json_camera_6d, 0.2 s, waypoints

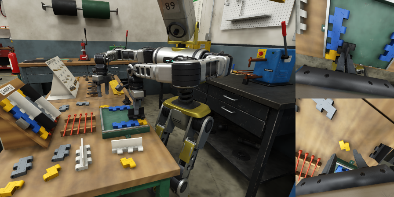R -272 -29 997, -2 94 34, 49 -28 82, 51. L -57 65 801, -2 94 34, -31 -33 89, 4. Base. Camera 412, 2 -94 -34
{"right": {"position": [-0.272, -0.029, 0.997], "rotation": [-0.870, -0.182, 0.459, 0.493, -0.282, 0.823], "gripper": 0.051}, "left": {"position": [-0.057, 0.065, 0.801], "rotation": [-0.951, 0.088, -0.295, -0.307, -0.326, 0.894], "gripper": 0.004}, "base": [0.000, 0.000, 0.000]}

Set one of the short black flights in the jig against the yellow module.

{"right": {"position": [-0.272, -0.029, 0.997], "rotation": [-0.870, -0.181, 0.459, 0.493, -0.282, 0.823], "gripper": 0.051}, "left": {"position": [-0.057, 0.067, 0.802], "rotation": [-0.952, 0.088, -0.294, -0.307, -0.326, 0.894], "gripper": 0.000}, "base": [0.000, 0.000, 0.000]}
